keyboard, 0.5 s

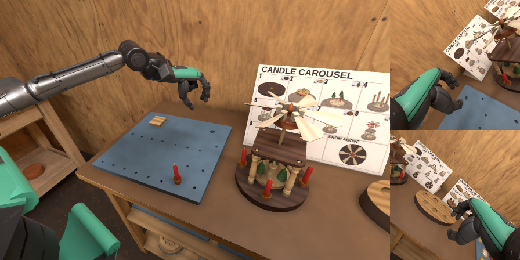R 533 183 -65, 7 97 24, 30 -25 92, 32, tips 15 23 124, 24 71 125, 6 70 125, -10 40 66, -21 39 60. L -8 257 486, 21 97 15, -79 26 -56, 32, tips 15 -24 124, 24 -70 125, 6 -71 125, -10 -40 66, -21 -39 59. Base. Head 36 32. Camera 479, -4 60 80, 100 6 0

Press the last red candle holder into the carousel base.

R> f36 w1 j1 L> f36 x1
